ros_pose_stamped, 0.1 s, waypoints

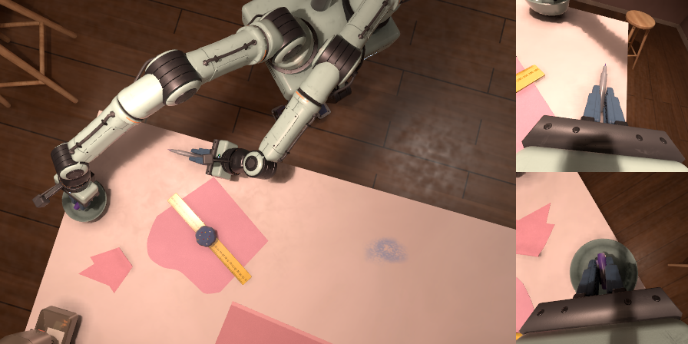R 84 -830 948, 20 -41 -89, -91 -42 0, 18. L 118 -505 919, -54 -60 -59, -74 67 0, 12. Camera 340 -429 2025, -9 5 -99, 48 88 0
right_pose: {position: {x: 0.0838, y: -0.8296, z: 0.9484}, orientation: {x: 0.819, y: -0.523, z: 0.199, w: 0.126}}
right_gripper: {position: 0.0175}
left_pose: {position: {x: 0.1184, y: -0.5049, z: 0.9195}, orientation: {x: 0.363, y: -0.814, z: 0.184, w: 0.414}}
left_gripper: {position: 0.0118}

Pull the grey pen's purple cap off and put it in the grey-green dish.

right_pose: {position: {x: 0.0846, y: -0.8310, z: 0.9261}, orientation: {x: 0.819, y: -0.523, z: 0.199, w: 0.125}}
right_gripper: {position: 0.0080}
left_pose: {position: {x: 0.1188, y: -0.5048, z: 0.9203}, orientation: {x: 0.365, y: -0.813, z: 0.184, w: 0.414}}
left_gripper: {position: 0.0063}
